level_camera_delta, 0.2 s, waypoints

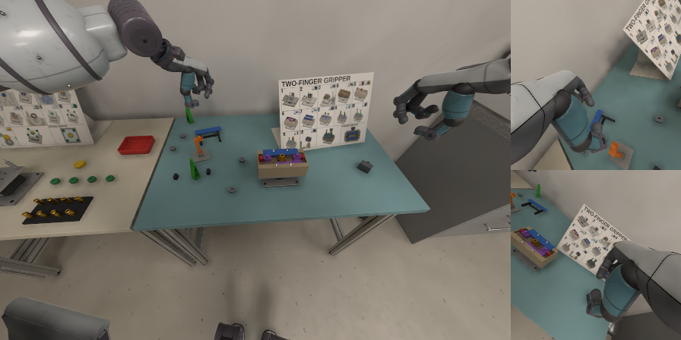R 382 261 347, 1 100 0, -26 0 97, 13, tips 24 34 133, 26 82 135, 9 54 93. L -191 313 568, 1 100 -1, -41 -1 -91, 24, tips 24 -27 134, 25 -89 135, 8 -54 93. Base. Head 11 51. Camera 561, 0 77 63, 100 0 0

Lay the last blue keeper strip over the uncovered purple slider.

R500500500500500500501t500500500i499501500m500500500 L493539537502481500501t500500500i500500500m500500500 B500500500
